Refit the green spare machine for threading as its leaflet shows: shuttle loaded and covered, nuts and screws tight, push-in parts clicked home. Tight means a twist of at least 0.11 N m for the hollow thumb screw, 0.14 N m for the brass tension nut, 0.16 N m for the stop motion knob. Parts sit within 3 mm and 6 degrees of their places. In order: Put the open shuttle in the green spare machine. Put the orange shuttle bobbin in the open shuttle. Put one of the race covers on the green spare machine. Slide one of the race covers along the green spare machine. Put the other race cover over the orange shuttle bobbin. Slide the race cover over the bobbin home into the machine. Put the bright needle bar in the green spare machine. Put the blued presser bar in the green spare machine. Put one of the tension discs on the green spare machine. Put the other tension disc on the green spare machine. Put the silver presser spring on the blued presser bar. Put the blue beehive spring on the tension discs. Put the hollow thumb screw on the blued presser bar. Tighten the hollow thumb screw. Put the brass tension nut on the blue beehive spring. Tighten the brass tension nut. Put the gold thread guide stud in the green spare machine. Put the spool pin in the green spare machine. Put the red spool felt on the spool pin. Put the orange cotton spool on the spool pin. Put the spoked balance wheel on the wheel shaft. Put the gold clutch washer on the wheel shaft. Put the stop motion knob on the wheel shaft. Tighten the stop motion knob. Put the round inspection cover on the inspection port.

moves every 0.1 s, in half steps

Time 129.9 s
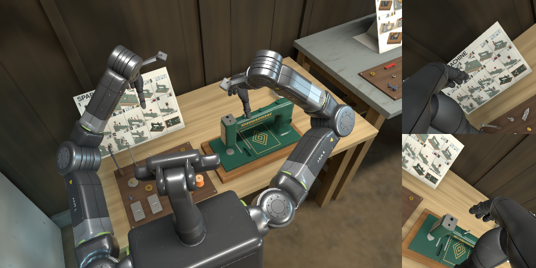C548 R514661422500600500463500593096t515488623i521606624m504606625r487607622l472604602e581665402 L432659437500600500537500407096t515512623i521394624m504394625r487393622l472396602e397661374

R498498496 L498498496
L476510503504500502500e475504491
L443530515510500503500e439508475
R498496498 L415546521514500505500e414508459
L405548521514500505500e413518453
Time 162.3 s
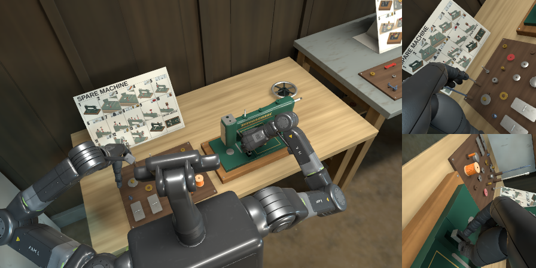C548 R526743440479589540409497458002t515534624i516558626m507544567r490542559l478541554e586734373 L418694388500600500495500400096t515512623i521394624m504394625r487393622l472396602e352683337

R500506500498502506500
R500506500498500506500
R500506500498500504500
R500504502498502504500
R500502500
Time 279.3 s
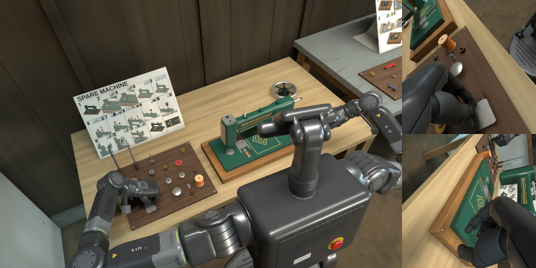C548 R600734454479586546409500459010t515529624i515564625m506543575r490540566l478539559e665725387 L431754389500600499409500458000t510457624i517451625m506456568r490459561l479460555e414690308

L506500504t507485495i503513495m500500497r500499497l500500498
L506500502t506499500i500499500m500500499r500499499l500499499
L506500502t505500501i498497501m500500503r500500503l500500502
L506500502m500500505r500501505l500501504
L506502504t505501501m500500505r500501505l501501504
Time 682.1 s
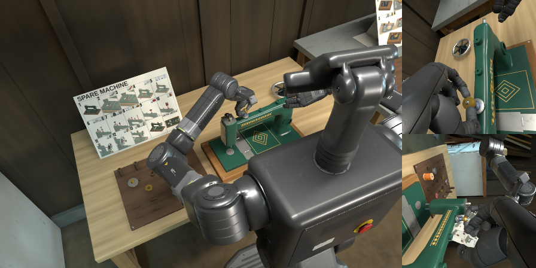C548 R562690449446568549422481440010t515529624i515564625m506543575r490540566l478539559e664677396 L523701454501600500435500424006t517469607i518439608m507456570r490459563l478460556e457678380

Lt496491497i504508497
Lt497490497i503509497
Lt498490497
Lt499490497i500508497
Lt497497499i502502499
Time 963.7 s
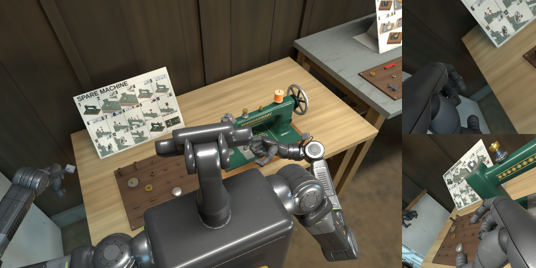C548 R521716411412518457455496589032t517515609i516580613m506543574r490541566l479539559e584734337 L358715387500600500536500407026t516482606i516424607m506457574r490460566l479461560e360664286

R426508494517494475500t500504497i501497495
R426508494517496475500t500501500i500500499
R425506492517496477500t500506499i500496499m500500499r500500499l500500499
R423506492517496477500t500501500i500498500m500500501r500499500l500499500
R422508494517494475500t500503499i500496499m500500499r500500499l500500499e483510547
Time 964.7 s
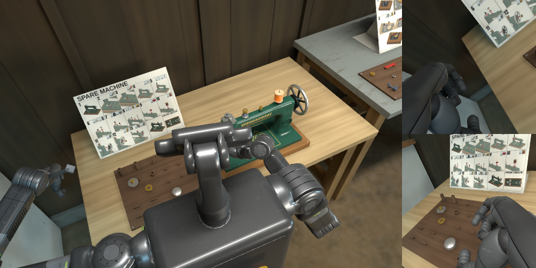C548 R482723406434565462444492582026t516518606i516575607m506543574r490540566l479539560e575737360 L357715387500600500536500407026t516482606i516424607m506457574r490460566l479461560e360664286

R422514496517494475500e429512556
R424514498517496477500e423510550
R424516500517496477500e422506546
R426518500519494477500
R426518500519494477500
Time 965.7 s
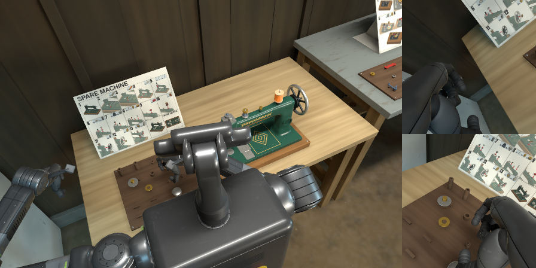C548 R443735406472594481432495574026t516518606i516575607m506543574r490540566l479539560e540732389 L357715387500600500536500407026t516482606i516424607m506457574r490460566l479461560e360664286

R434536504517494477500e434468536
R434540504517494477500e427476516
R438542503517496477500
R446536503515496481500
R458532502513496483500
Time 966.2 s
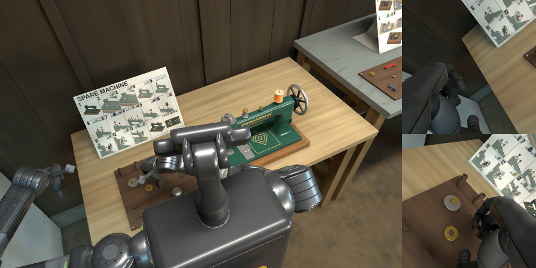C548 R427746408493600495428499570026t516518606i516575607m506543574r490540566l479539560e523726394 L357715387500600500536500407026t516482606i516424607m506457574r490460566l479461560e360664286

R470524502509496487500
R482516501508498492500
R490508501
hold
hold
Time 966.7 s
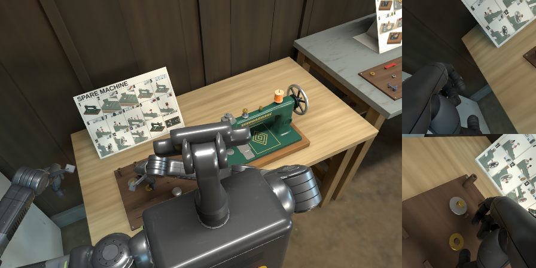C548 R422750408500600500427500568026t516518606i516575607m506543574r490540566l479539560e517724393 L357715387500600500536500407026t516482606i516424607m506457574r490460566l479461560e360664286

hold
hold
hold
R502496498
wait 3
R504502500
R504506500
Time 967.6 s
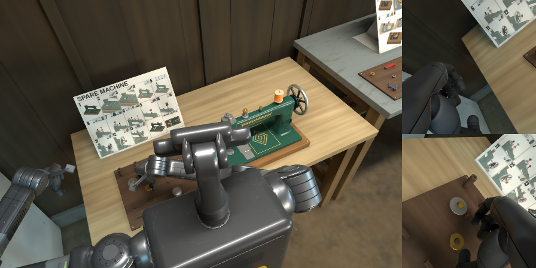C548 R423750408500600500427500569026t516518606i516575607m506543574r490540566l479539560e517724393 L357715387500600500536500407026t516482606i516424607m506457574r490460566l479461560e360664286

R504510500
R504510500
R504510500
R502510502
R502510502
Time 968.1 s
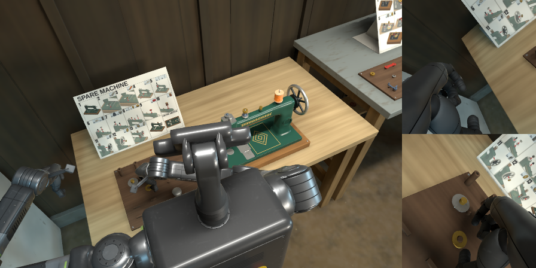C548 R423753408500600500427500569026t516518606i516575607m506543574r490540566l479539560e518725393 L357715387500600500536500407026t516482606i516424607m506457574r490460566l479461560e360664286

R502510500
R502510498
R502510500
R502508500
R502506500
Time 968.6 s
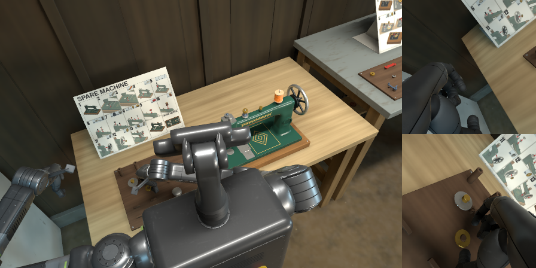C548 R423756408500600500427500569026t516518606i516575607m506543574r490540566l479539560e518726392 L357715387500600500536500407026t516482606i516424607m506457574r490460566l479461560e360664286

R502506500
R502506500
R502508500
R502508500
R502508502
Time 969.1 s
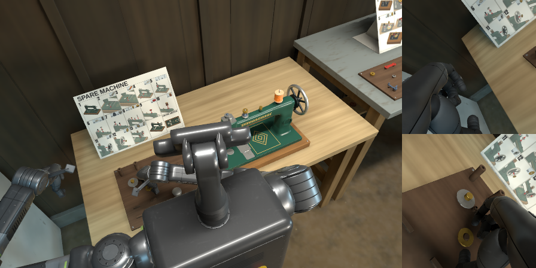C548 R423758408500600500427500568026t516518606i516575607m506543574r490540566l479539560e519726391 L357715387500600500536500407026t516482606i516424607m506457574r490460566l479461560e360664286

R502506502
hold
hold
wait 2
R502500498
hold
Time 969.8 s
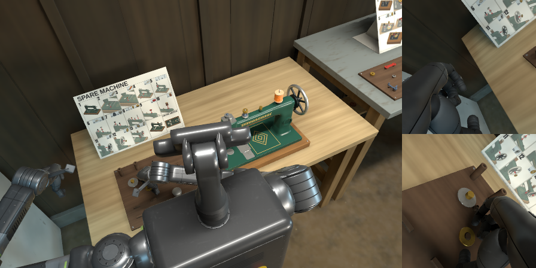C548 R423759408500600500427500569026t516518606i516575607m506543574r490540566l479539560e519727391 L357715387500600500536500407026t516482606i516424607m506457574r490460566l479461560e360664286

R500500498
hold
hold
Rt500502500i500498500
Rt500505500i500495500
hold
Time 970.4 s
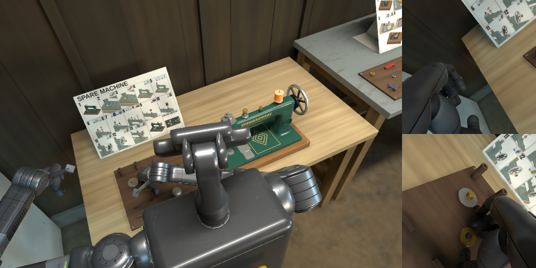C548 R423760408500600500427500569022t516521606i517572607m506543574r490540566l479539560e519727391 L357715387500600500536500407026t516482606i516424607m506457574r490460566l479461560e360664286

Ri500496500
Ri500496501
Ri500496501
Rt501503500i501495500
Rt501504500i501495500
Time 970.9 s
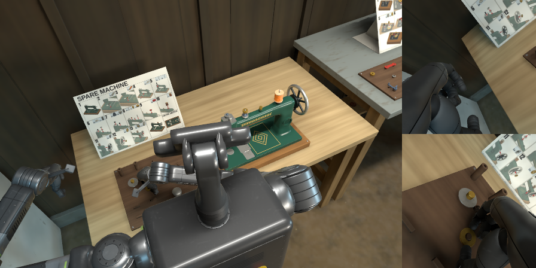C548 R423760408500600500427500569015t517525606i517566608m506543574r490540566l479539560e519727391 L357715387500600500536500407026t516482606i516424607m506457574r490460566l479461560e360664286

Rt501504500i500499500
R502500500t501504500
Rt500501499i500497498m500500499r500500499l500500499
Rt500503498i501494497m500500497r500500497l500500497
Ri501494498l501500497
Rt500504498m500500497r500500497
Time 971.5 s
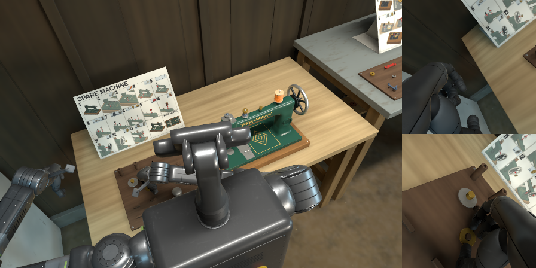C548 R423760408500600500427500569013t517526607i517566607m507543572r490540564l479539557e519727391 L357715387500600500536500407026t516482606i516424607m506457574r490460566l479461560e360664286

Rm500500497r500500497l501501498
Ri501494498m500500497l500500498
Rm500500497r500500497l500500498
Rm500500497r500500497l500500498
hold
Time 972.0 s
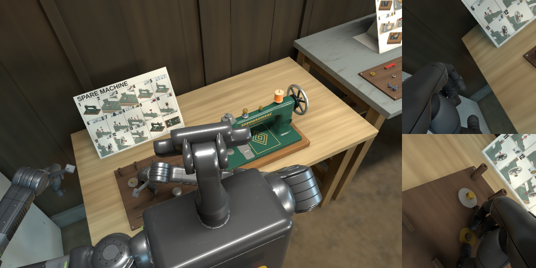C548 R423759408500600500427500569013t517526607i517566608m507543567r490540560l479540554e519727391 L357715387500600500536500407026t516482606i516424607m506457574r490460566l479461560e360664286

Rm500500497r500501497l500501498
hold
hold
R502498500m500501498r499501499l500501498
R502494500
R502492500
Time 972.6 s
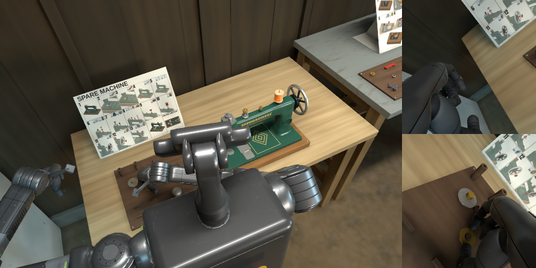C548 R423759408500600500427500569014t517527607i517566608m507544563r490542557l478541551e519727391 L357715387500600500536500407026t516482606i516424607m506457574r490460566l479461560e360664286

R502488500i501494498m500501499r500501499
R502486500
R502482500
R502478500
R502478500
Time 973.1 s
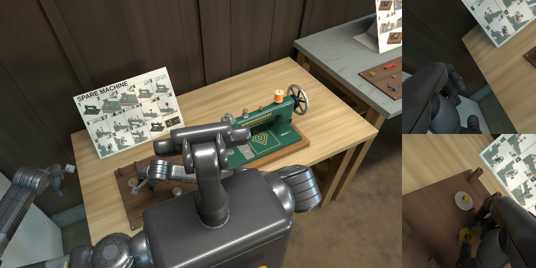C548 R423755408500600500427500569014t517527607i517566608m507545562r490542556l478541551e518726392 L357715387500600500536500407026t516482606i516424607m506457574r490460566l479461560e360664286

R502478500
R500480500
R500486500
hold
hold
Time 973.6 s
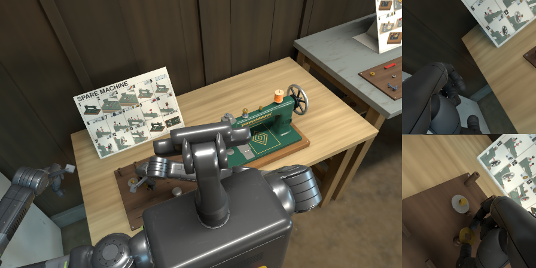C548 R423752408500600500427500569014t518527607i517566608m507545562r490542556l478541551e517725392 L357715387500600500536500407026t516482606i516424607m506457574r490460566l479461560e360664286

R510490499498500504500e508498508
R520482499494502506500
R530472498493502510500
R540464498489504515500
R552458497487504519500
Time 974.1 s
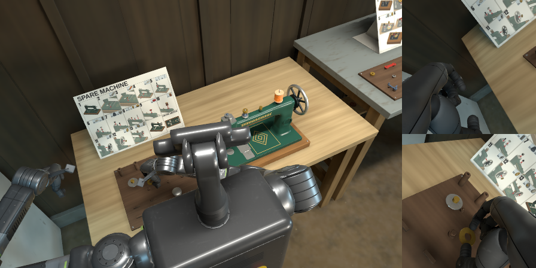C548 R429746408491599494429498570014t518527607i517566608m507545562r490542556l478541551e524726394 L357715387500600500536500407026t516482606i516424607m506457574r490460566l479461560e360664286

R562452497483506523500
R568452494483506523500
R570454496481506523500
R570458496481504523500
R572460498483504525500
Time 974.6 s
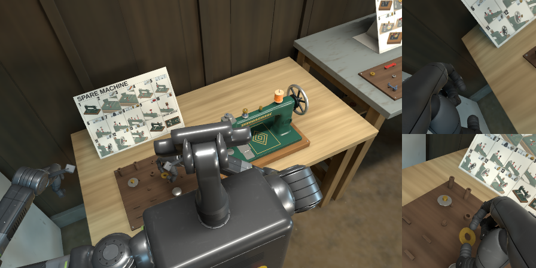C548 R443735406472594481433495574014t518527607i517566608m507545562r490542556l478541551e542731391 L357715387500600500536500407026t516482606i516424607m506457574r490460566l479461560e360664286

R572466498483506523500
R572470498483506523500
R574474498481504523500e593498473
R578476498481504523500
R580476500481506523500
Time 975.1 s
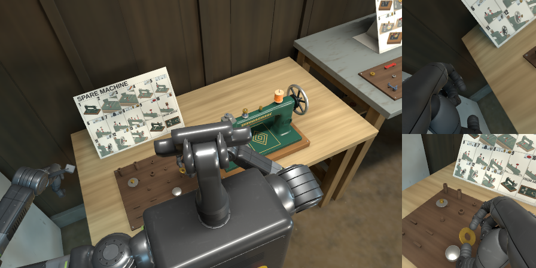C548 R464727405450581469438493578014t518527607i517566608m507545562r490542556l478541551e566731384 L357715387500600500536500407026t516482606i516424607m506457574r490460566l479461560e360664286

R580480500483506525500
R580484502483504525500
R584486501483504523500
R584488501481506523500
R584490499481506525500
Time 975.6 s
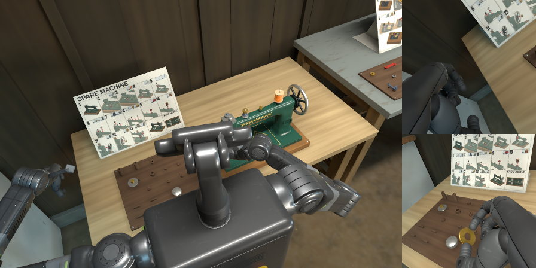C548 R484722405433563461444492583014t518527607i517566608m507545562r490542556l478541551e593724370 L357715387500600500536500407026t516482606i516424607m506457574r490460566l479461560e360664286

R582492501483506525500e582448431
R580492504483504523500t498503498r500501500e564454428
R581492508481504523500e544468427
R579492512481506525500
R577494514481506525500
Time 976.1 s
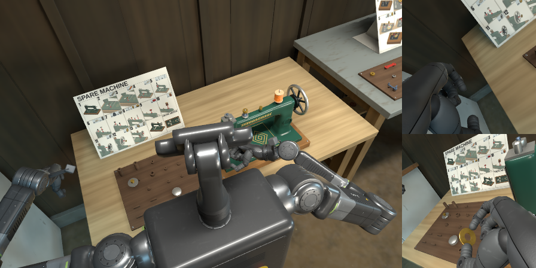C548 R502719406421543457450494586014t516527607i517566608m507545562r490543556l478541551e608714352 L358715387500600500536500407026t516482606i516424607m506457574r490460566l479461560e360664286

R579492514481504525500
R579490514483504525500
R579490514483504525500
R577492512481504525500
R573494512481504523500
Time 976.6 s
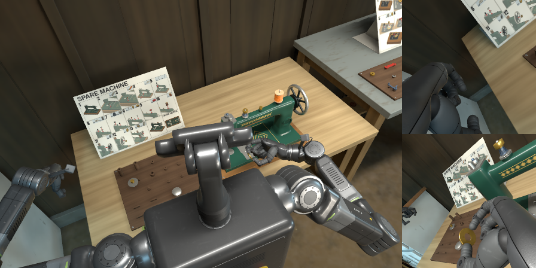C548 R523716409412519457455496589014t516527607i517566608m507545562r490543556l478541551e605717337 L358715387500600501536500407026t516482606i516424607m506457574r490460566l479461560e360664286

R565496512483502521500
R553496509487502519500
R538496508491502515500
R526496507493500510500
R514496505
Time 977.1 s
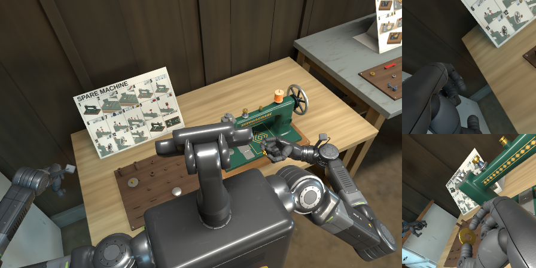C548 R535714411409501458458500591014t516527607i517566608m507545562r490543556l478541551e603719334 L358715387500600501536500407026t516482606i516424607m506457574r490460566l479461560e360664286

hold
hold
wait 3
R496502504
R496502506
hold
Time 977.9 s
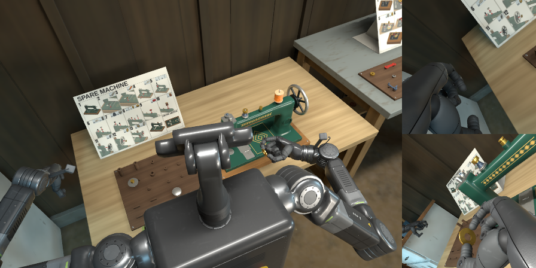C548 R536714412409500458458500591014t516527607i517566608m507545562r490543556l478541551e602719334 L358715387500600501536500407026t516482606i516424607m506457574r490460566l479461560e360664286

Rt501503498
hold
hold
B501493500
B501481500
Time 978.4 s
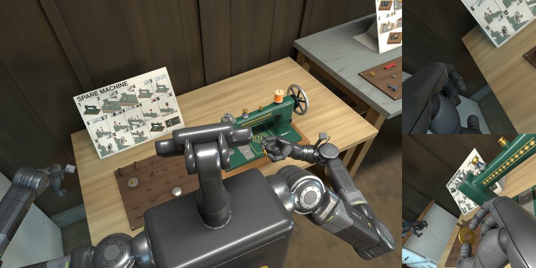C548 R536714412409500458458500591014t517527606i517566608m507545562r490543556l478541551e603719335 L358715387500600501536501407026t516482606i516424607m506457574r490460566l479461560e361664286

B502466500
B503454500
B504444500
B504440500
B505437500
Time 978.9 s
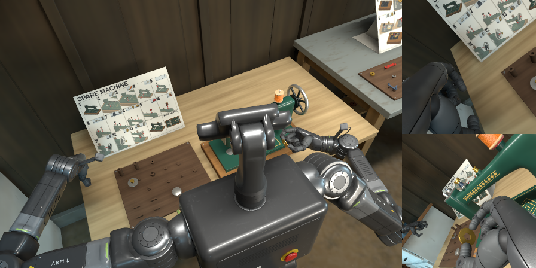C548 R555714421409500458458500591014t517527606i517566608m507545562r490543556l478541551e625719345 L377715397500600501536501407026t516482606i516424607m506457574r490460566l479461560e382664297

B505440500
B504446499
B503455499
B502467500
B501480500
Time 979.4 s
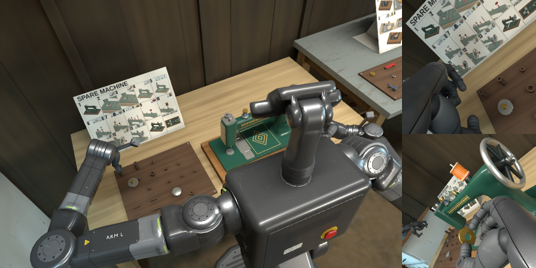C548 R581714434409500458458500591014t517527606i517566608m507545562r490543556l478541551e648719356 L403715409500600500536500407026t516482606i516424607m506457574r490460566l479461560e405664308

hold
hold
hold
hold
hold
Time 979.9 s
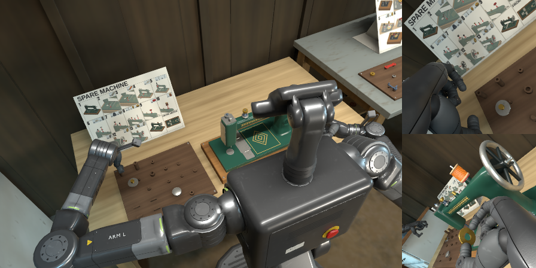C548 R583714434409500458458500591014t517527606i517566608m507545562r490543556l478541551e650719357 L404715410500600501536500407026t516482606i516424607m506457574r490460566l479461560e407664309

hold
hold
hold
hold
R506500506
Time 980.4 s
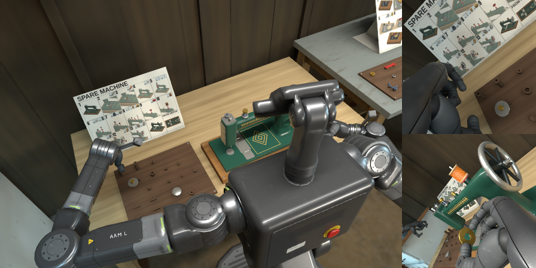C548 R583714435409500458458500591014t517527606i517566608m507545562r490543556l478541551e650719357 L405715410500600501536500407026t516482606i516424607m506457574r490460566l479461560e407664309

R515500513
R525498521
R531498524
R538496532t498503498
R542494540
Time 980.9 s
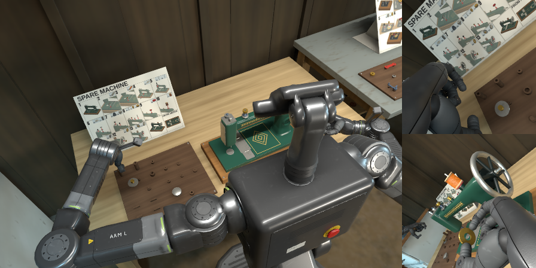C548 R589714438409500458458500591014t517527606i517566608m507545562r490543556l478541551e651718361 L405715410500600501536500407026t516482606i516424607m506457574r490460566l479461560e407664309

R541496546
R537498548
R531500552
R525498557
R515498563e503488560
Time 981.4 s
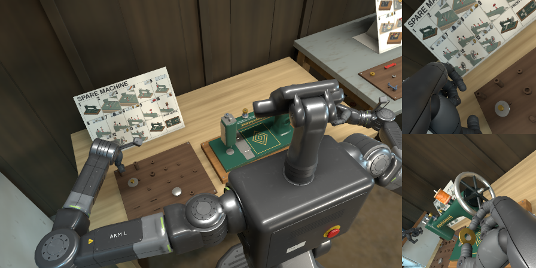C548 R599713452409500458458500591014t516527606i517566608m507545562r490543556l478541551e652717374 L405715410500600501536500407026t516482606i516424607m506457574r490460566l479461560e407664309

R508498566
R500498564
R491498561
R483498559
R477500557
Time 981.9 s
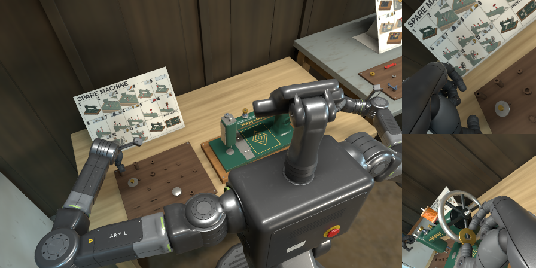C548 R598713468409500457457500591014t516527606i517566608m507545562r490543556l478541551e650715390 L405715410500600500536500407026t516482606i516424607m506457574r490460566l479461560e407664309

R469500556
R465500550
R464500542
R468500532
R475500523
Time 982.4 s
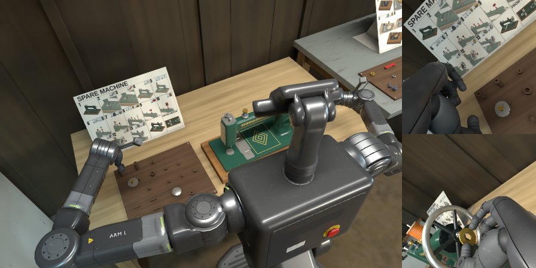C548 R590713480409500458458500591014t516527606i517566608m507545562r490543556l478541551e643716401 L405715410500600500536500407026t516482606i516424607m506457574r490460566l479461560e407664309

R483498517
R490498509
hold
hold
Rt500503498i501493497
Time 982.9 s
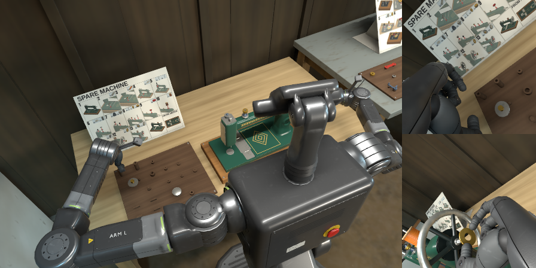C548 R588713482409500458458500591014t516527606i517566608m507545562r490543556l478541551e642716404 L405715410500600500536500407026t516482606i516424607m506457574r490460566l479461560e407664309

hold
hold
R502498500
R502498498e508494498
R502498498
